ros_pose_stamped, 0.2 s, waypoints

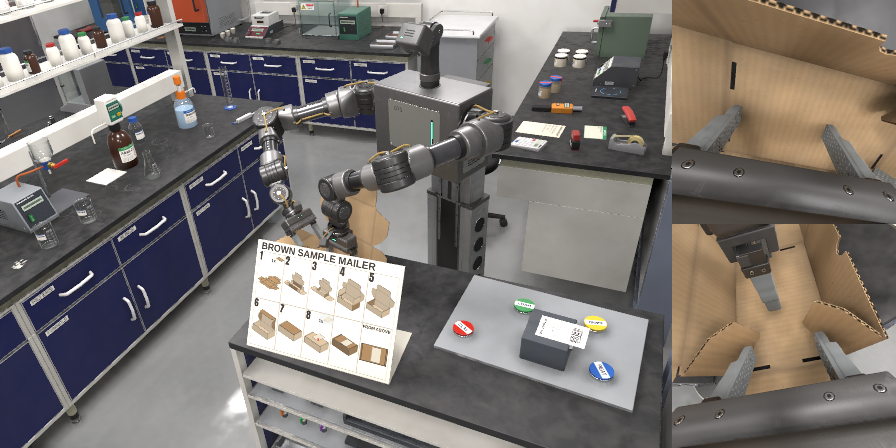R 490 -142 920, 0 70 -71, 100 2 1, 72. L 481 -11 905, 0 0 -100, 2 -100 0, 99. Base. Camera 1415 1117 1995, -53 -65 -54, -73 68 -9
right_pose: {position: {x: 0.4901, y: -0.1418, z: 0.9204}, orientation: {x: -0.645, y: -0.663, z: -0.270, w: 0.266}}
right_gripper: {position: 0.0725}
left_pose: {position: {x: 0.4814, y: -0.0107, z: 0.9048}, orientation: {x: 1.000, y: 0.010, z: 0.000, w: 0.000}}
left_gripper: {position: 0.0990}
base: {forward: 0.0000, left: 0.0000, turn_left: 0.000}

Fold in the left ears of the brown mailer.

right_pose: {position: {x: 0.4924, y: -0.1491, z: 0.9193}, orientation: {x: -0.646, y: -0.663, z: -0.269, w: 0.267}}
right_gripper: {position: 0.0726}
left_pose: {position: {x: 0.4816, y: -0.0098, z: 0.8977}, orientation: {x: 1.000, y: 0.011, z: -0.002, w: 0.000}}
left_gripper: {position: 0.0992}
